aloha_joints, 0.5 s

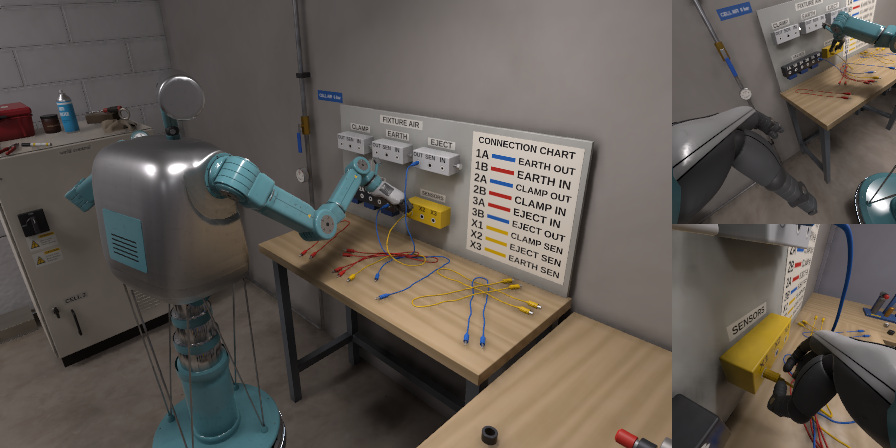R joints 48 15 -10 77 -23 -96 109, 630 -415 148, 53 -7 -84, -22 -97 -6, 9, tips 17 30 106, 18 64 108, 6 43 74. L joints -20 54 49 128 101 -86 1, 307 350 230, -18 -38 -91, -91 42 0, 96, tips 15 12 123, 21 -106 124, 4 -106 125. Torso joints 317. Base. Camera -716 -1128 790, 73 55 -41, 58 -81 -6
[-0.354, 0.946, 0.847, 2.236, 1.758, -1.509, 0.022, 1.00, 0.015, 0.012, 0.123, 0.021, -0.106, 0.124, 0.004, -0.106, 0.125, 0.831, 0.267, -0.170, 1.349, -0.396, -1.681, 1.896, 0.09, 0.017, 0.030, 0.106, 0.018, 0.064, 0.108, 0.006, 0.043, 0.074, 0.317, 0.000, 0.000, 0.000]

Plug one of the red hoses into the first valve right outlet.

[-0.354, 0.946, 0.848, 2.236, 1.758, -1.509, 0.023, 1.00, 0.015, 0.012, 0.123, 0.021, -0.106, 0.124, 0.004, -0.106, 0.125, 0.847, 0.170, -0.232, 1.465, -0.477, -1.849, 1.897, 0.09, 0.017, 0.030, 0.106, 0.017, 0.064, 0.108, 0.006, 0.044, 0.074, 0.317, 0.000, 0.000, 0.000]
